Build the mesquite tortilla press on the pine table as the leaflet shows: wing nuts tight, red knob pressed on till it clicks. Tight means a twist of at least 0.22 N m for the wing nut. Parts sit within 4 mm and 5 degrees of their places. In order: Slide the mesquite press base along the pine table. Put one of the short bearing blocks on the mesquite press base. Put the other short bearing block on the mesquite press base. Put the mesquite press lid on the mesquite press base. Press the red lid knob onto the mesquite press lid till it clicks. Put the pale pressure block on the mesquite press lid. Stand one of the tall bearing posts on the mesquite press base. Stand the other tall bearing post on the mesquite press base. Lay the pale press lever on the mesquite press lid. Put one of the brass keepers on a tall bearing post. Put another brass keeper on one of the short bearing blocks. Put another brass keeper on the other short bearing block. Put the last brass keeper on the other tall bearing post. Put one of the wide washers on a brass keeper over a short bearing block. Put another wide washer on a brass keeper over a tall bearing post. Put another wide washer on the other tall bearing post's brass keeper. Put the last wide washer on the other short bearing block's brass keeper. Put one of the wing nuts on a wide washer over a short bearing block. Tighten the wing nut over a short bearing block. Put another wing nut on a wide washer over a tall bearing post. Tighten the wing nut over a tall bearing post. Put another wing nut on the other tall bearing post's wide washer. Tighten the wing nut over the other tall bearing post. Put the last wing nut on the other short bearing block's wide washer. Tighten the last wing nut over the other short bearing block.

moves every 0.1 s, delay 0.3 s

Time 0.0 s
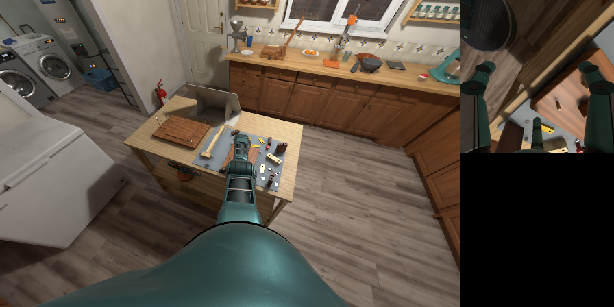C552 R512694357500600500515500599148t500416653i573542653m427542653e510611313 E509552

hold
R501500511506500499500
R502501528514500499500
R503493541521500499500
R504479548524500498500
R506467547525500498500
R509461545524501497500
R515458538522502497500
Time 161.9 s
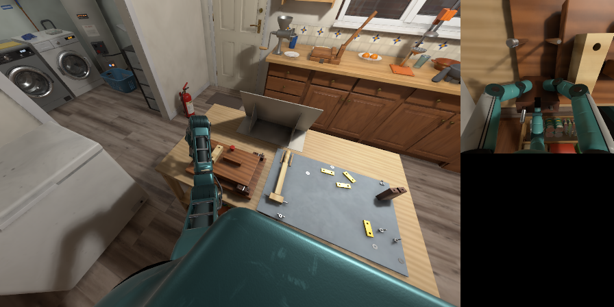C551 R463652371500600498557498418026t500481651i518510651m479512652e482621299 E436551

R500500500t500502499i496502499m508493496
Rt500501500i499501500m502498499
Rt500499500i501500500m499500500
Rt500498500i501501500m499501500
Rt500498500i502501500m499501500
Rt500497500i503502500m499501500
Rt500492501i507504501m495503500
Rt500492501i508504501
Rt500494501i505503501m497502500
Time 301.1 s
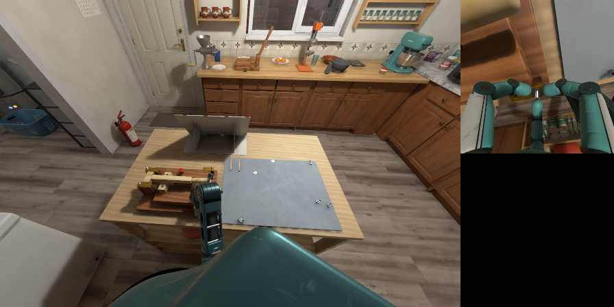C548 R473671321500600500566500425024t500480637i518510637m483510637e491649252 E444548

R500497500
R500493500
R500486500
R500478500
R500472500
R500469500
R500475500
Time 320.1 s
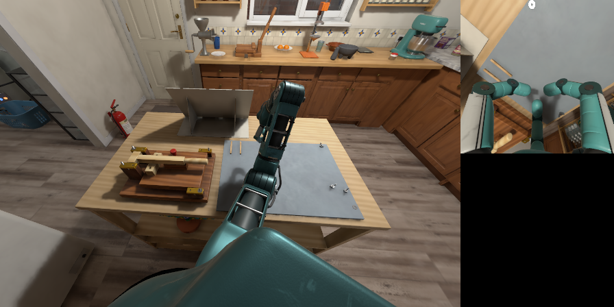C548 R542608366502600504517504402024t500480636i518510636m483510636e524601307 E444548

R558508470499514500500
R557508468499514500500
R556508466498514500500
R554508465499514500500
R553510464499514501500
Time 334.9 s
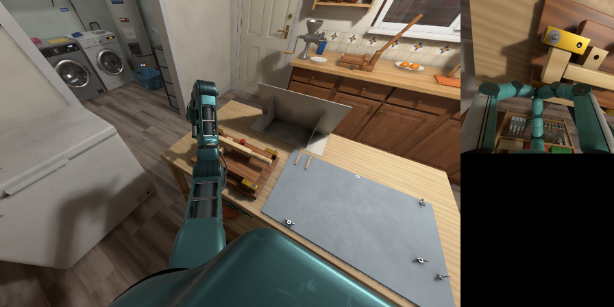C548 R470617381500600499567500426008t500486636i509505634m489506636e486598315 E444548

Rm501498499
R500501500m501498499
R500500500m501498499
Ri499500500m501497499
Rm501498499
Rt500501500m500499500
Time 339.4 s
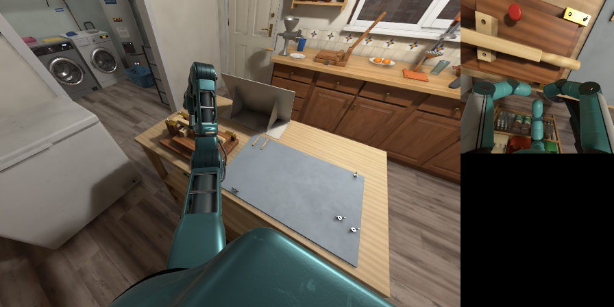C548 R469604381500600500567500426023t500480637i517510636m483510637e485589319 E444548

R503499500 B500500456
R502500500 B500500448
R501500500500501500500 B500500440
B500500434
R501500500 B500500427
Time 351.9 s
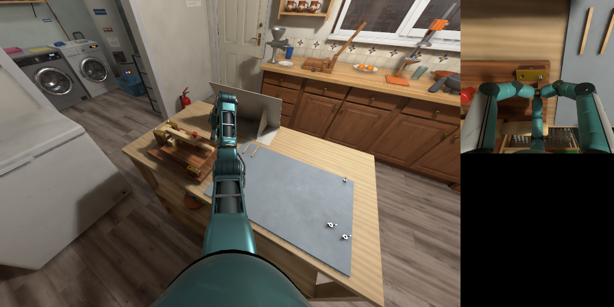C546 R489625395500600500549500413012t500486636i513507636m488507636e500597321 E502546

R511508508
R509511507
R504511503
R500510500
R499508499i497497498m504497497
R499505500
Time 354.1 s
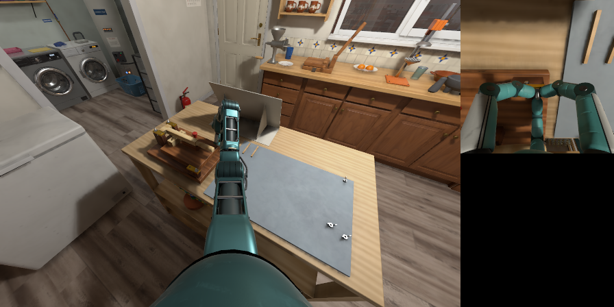C546 R492634398500600500549500413011t500486636i512507636m488507636e502599320 E502546

Rt500497500i503502500m497502500
Rt500495500i504502500m496502500
R501500500t500495500m496502500
hold
Ri501501500
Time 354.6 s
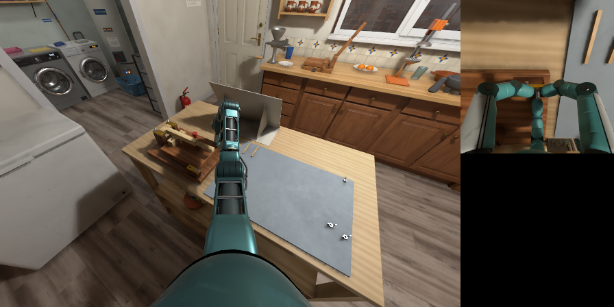C546 R492634398500600500549500413016t500484636i515508637m486508636e502599320 E502546

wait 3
R500497500
R500493500
R500485500
R500477500
R500472500
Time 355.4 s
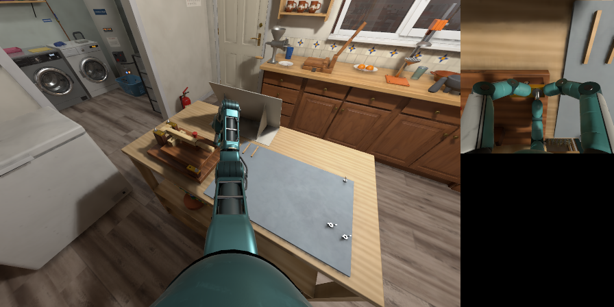C546 R492634398500600500549500413024t500480636i517510637m483510636e502599320 E502546

R500470500
R500475500
R500487500
hold
hold
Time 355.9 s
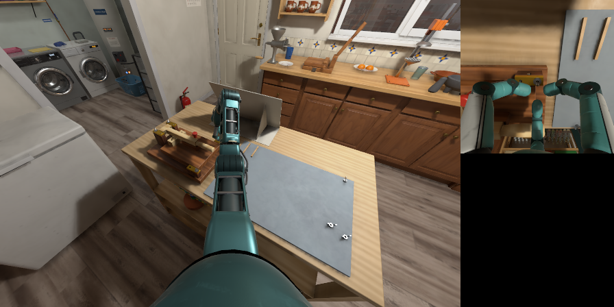C546 R492623398500600500549500413024t500480636i517510637m482510636e502593323 E502546

hold
R500499500
R500495499e500495500
R500489499e500489500
R500483500e500483500
R500479500e500479500
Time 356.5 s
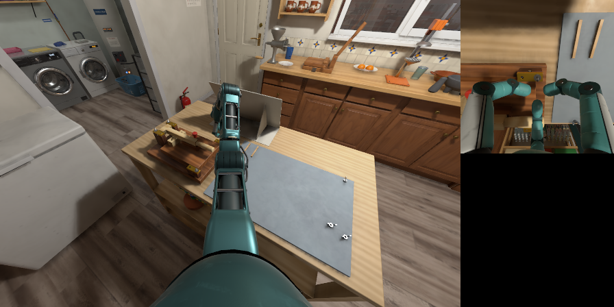C546 R492619398500600500549500413024t500480636i517510637m482510636e502591323 E502546

R500474500e500475501
R500472500e500474501
R500475500e501476501
R500477500e501477500
R500477500e500477500
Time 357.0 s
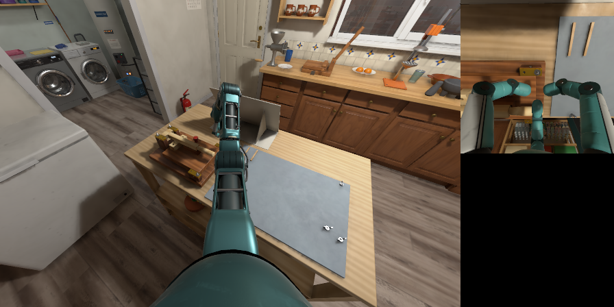C546 R492619398500600500549500413024t500480636i517510637m483510636e502590323 E502546

R500476500e500477500
R500478500e500478500
R500479500e500478500
R500477500e501477500
R500478500e501478500
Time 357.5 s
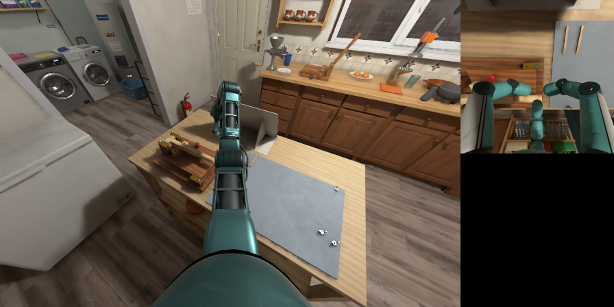C546 R492618398500600500549500413024t500480636i517510637m483510636e502590324 E502546

R500479500e500479500
R500480500e500479500
R500478500e500478500
R500477500e500477500
R500476500e501477500
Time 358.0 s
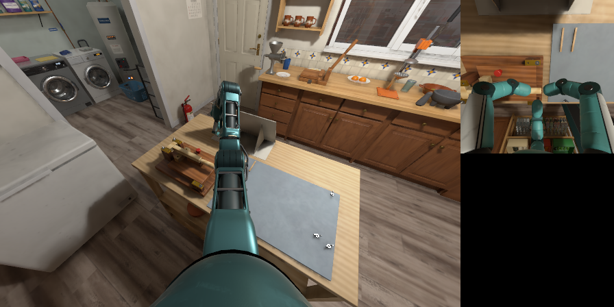C546 R492618398500600500549500413024t500480636i517510637m482510636e502590324 E502546

R500478500e501478500
R500481500e501480500
R500485500e500483499
R500490500e500489499
Re500495499
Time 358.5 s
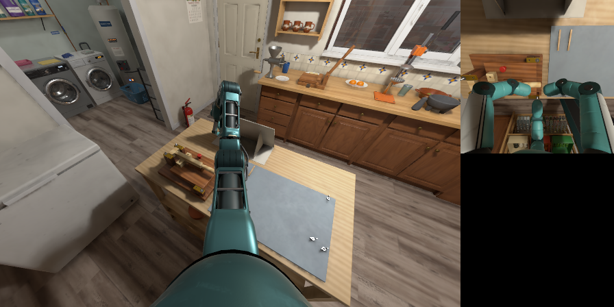C546 R492618398500600500549500413024t500480636i517510637m482510636e502590324 E502546

hold
hold
R503500499
R517500494t500496500i504502500m496502500
R534500488500502500500
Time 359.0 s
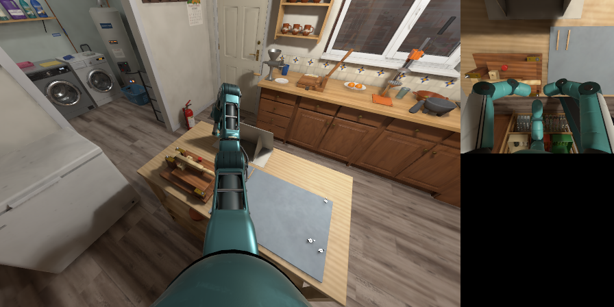C546 R492619398500600500549500413024t500480636i517510637m482510636e502591323 E502546

R548501482500503500500
R556501477500504500500
R558502474500504500500
R557503472501504500500
R556503471501504500500
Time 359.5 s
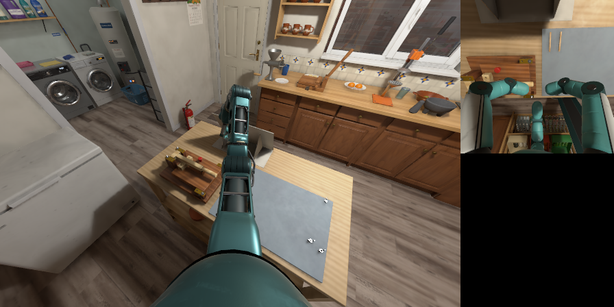C546 R504620394500600500547500412031t500476636i521512637m479512636e509596321 E502546

R556504470502504499500
R556504470502505498500
R555505468503505498500
R553505467503504498500
R552507464502505498500
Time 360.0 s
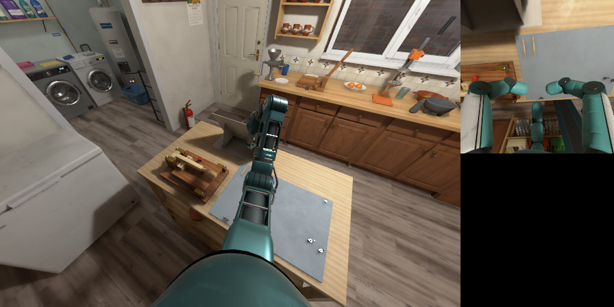C546 R534621380501600503540503409032t500475636i521512637m479512636e526606313 E502546

R549508461501505498500
R547509459501505498500
R546511458502505497500
R545512458502505496500
R543514457501504496500
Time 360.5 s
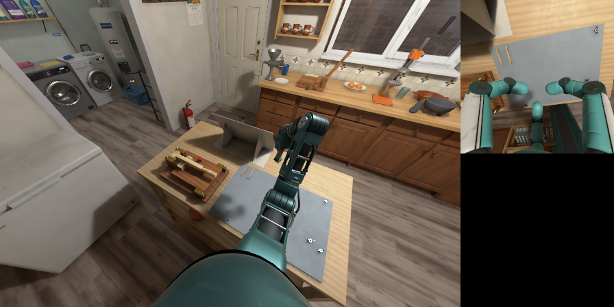C546 R561624362504600508532506406032t500475636i521512637m479512636e540615301 E502546

R541515456500504497500
R538519454499505498500
R534522452499505499500
R531525451499505499500
R529527451498505499500
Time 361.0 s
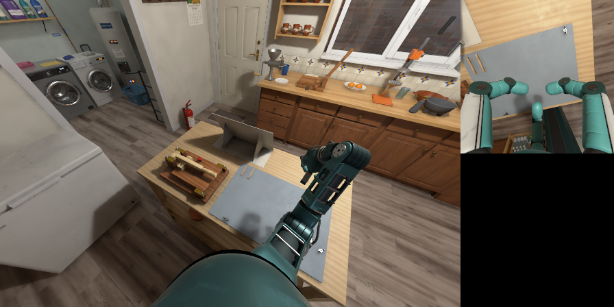C546 R585631340511599511525508404032t500475636i521512637m479512636e550623285 E502546

R525531452498505500500
R521535454498504501500
R514541456497504503500
R507545458496503505500
R501550463496503507500
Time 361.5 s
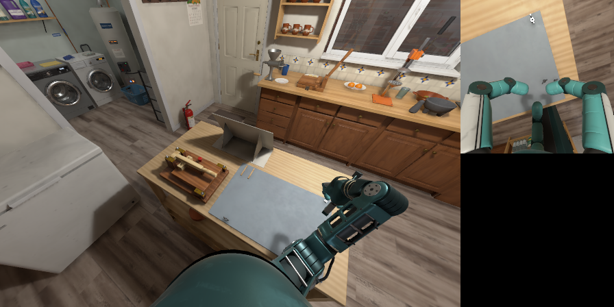C546 R601644315513599508517506402032t500475636i521512637m479512636e552630268 E502546

R497553470496503507500
R495554479497502506500
R496549487498501504500
R498531494
hold
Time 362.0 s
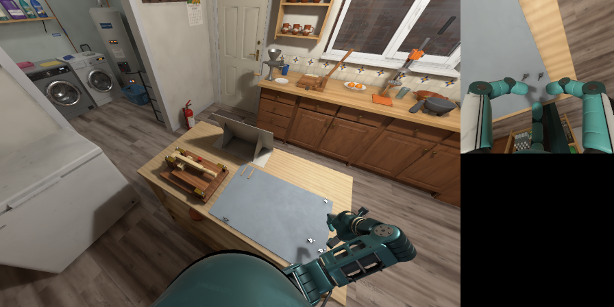C546 R604669294503600502510501401032t500475636i521512637m479512636e547638256 E502546

hold
hold
hold
hold
hold
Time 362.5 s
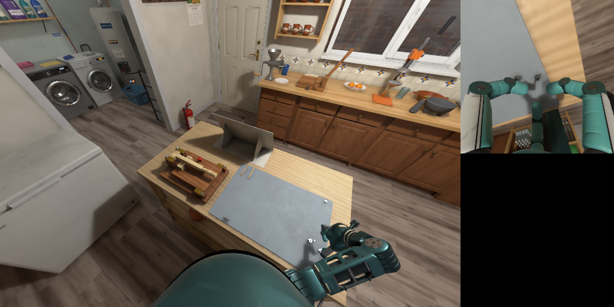C546 R603682291500600500510500400032t500475636i521512637m479512636e544640254 E502546

hold
R499515500
R498530499
R498537499
R499533500
R500525500
R500516500
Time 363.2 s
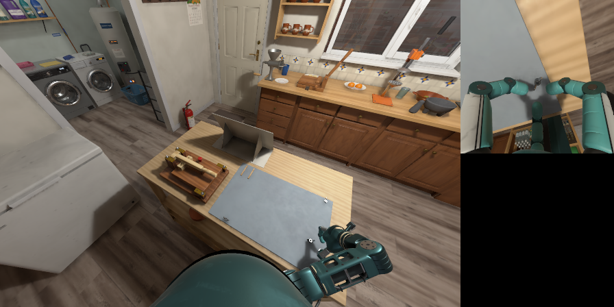C546 R603690290499600500510500400032t500475636i521512637m479512636e542641254 E502546

R500507500
hold
hold
Rt500505500i496498500m504498500
hold
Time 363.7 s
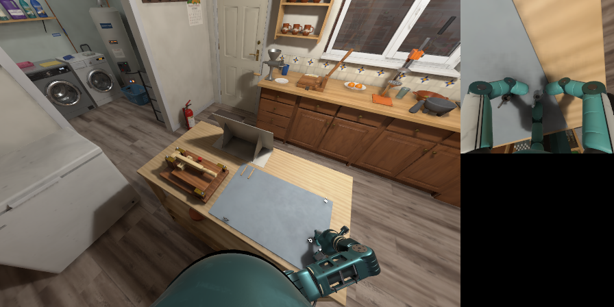C546 R603699291500600500510500400032t500476636i521512636m479512636e541641253 E502546

Rt500505500i496498500m504498500
Rt500503500i496498500m504498500
Rt500503500i496498500m504498500
Rt500503500i496498500m504498500
Rt500503500i496498500m504498500
Rt500503500i496498500m504498500
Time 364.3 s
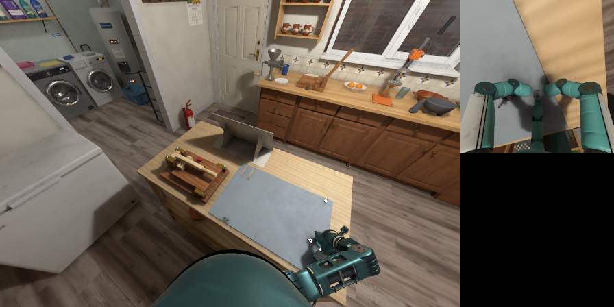C546 R602699291500600500510500400022t500481636i517510636m483510636e541641253 E502546

Rt500501500i496498500m504498500
Rt500499500i501500500m504498500
Rm504498500
Rt500499500m502499500
Rt500503499i496498499m501499499
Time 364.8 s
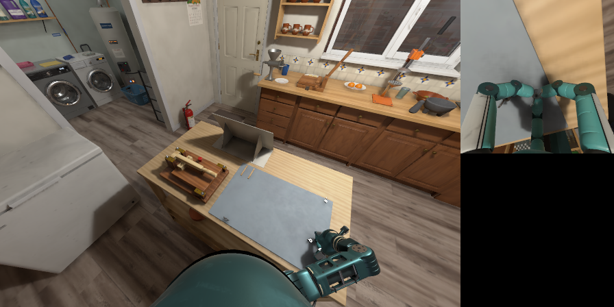C546 R603699291500600500510500400012t500485636i512507636m488507636e541641253 E502546

Rt500504498i494496497m502499498
R500499500i495497497
R500495500i496497498
R500487500
R500478500
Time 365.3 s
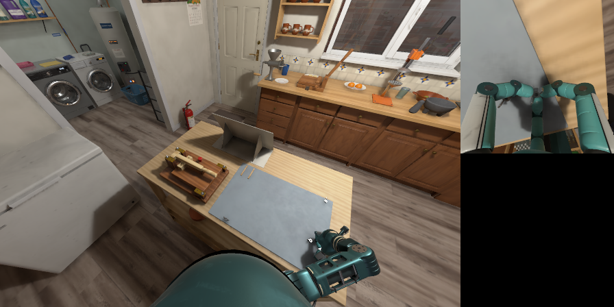C546 R602699291500600500510500400010t500484636i511507636m491505636e541641253 E502546

R500471500
R500468500i496497497
R500474500i496497497
R501487500i496497497
R500497500i496497497
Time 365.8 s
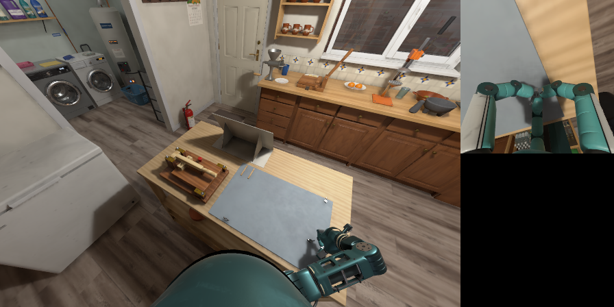C546 R602691290500600500510500400009t500484636i511506636m491505636e542641253 E502546

hold
hold
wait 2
R500501500
Ri496496497
Ri496496497
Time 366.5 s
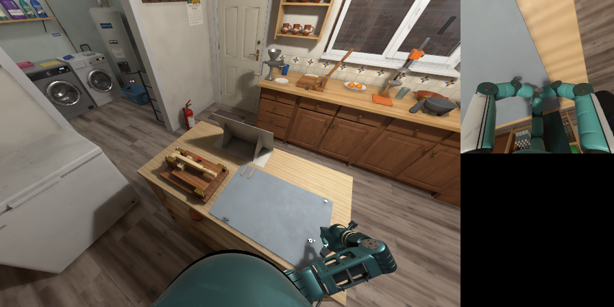C546 R602684290500600500510500400009t500484636i511506636m491505636e543641254 E502546

Ri496496497
Ri496496497
Ri496496497
Rt500504498i496496497 B500500504
Ri496496497 B500500513
Ri496496497 B500500524
Rt500503498i496496497 B500500533
Ri496496497 B500500542
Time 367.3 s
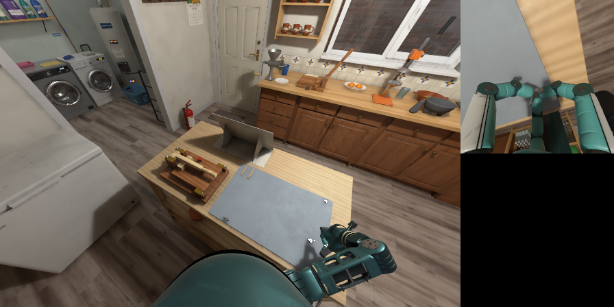C546 R603685290500600500510500400009t500484636i511506636m491505636e543641254 E502546

R499500501i497496497 B500500551
Ri497496497 B500500559
Ri497496497m501499499 B500500565
Ri496496497 B500500571
Ri496496497 B500500576
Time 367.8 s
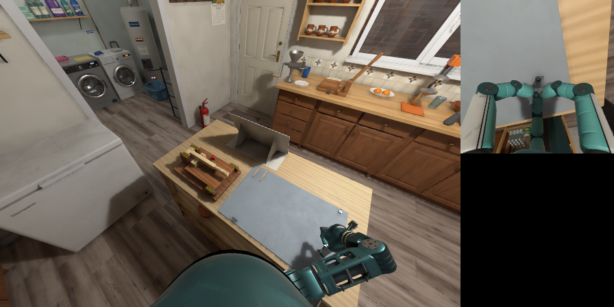C546 R602685291500600500510500400009t500485636i511506636m491505636e543641254 E502546

Ri497496497 B500500581
R499499501i497496497 B500500583
Ri497496497 B500500585
Ri497496497 B500500586
Ri497496497 B500500586
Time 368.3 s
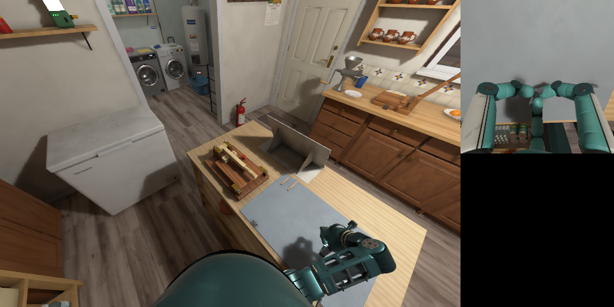C546 R602685291500600500510500400009t500485636i511506636m491505636e543641254 E502546

Ri497496497 B500500584
Ri497496497 B500500581
Ri497496497 B500500576
R500500499i497496497m501499500 B500500572
Ri497496498 B500500566
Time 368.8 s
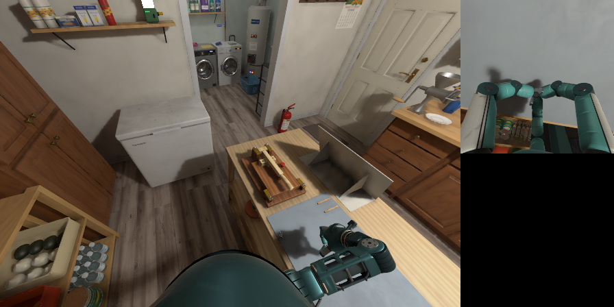C546 R602685291500600500510500400009t500485636i511506636m491505636e542641254 E502546

Ri497496498 B500500559
Ri497496497 B500500551
Ri496495497 B500500543
Ri496495497 B500500534
R501500499i497496497 B500500524
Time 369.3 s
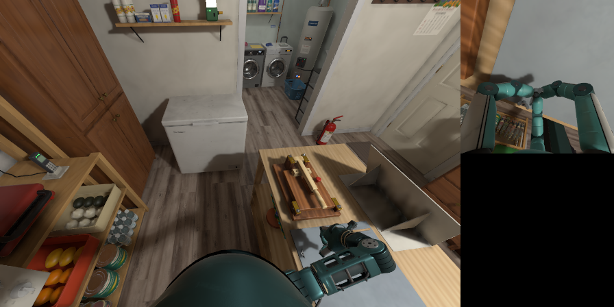C546 R602685291500600500510500400009t500485636i511506636m491505636e543641254 E502546

Ri497496497m501499499 B500500514
R501500499i497496497
Ri497496497
Ri497496497
Ri497496497
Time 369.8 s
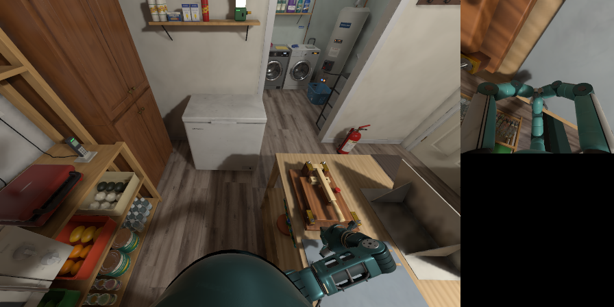C546 R602685290500600500510500400009t500485636i511506636m491505636e543641254 E502546

Ri497496497
Ri497496497
Ri497496497
Ri497496497
Ri497496498
Ri497496498
Ri497496498
Ri496495497 E490502
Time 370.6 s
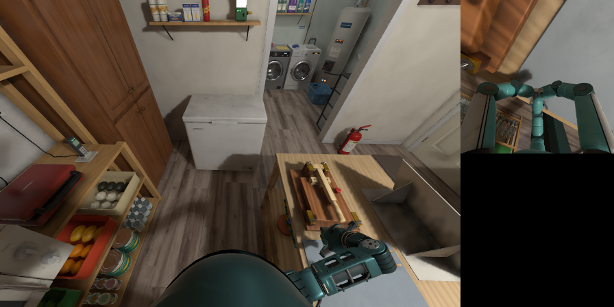C546 R602685290500600500510500400009t500485636i511506636m491505636e543641254 E502546

Ri496495497 E465505
Ri497496497 E431510
Ri497496497 E397515
Ri497496497 E372519
Ri497496497 E360521
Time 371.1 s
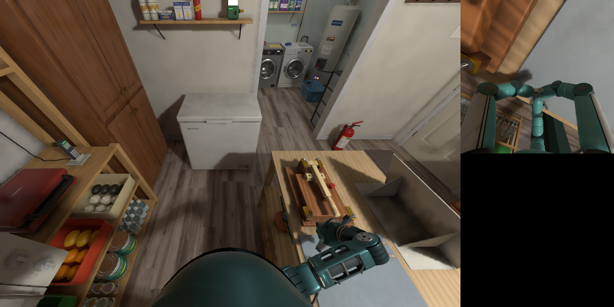C546 R598684297500600500516500401009t500485636i511506636m491505636e541640257 E498547

Ri497496497 E364520
Ri497496497 E382517
Ri497496497 E414512
Ri497496497
Ri497496497
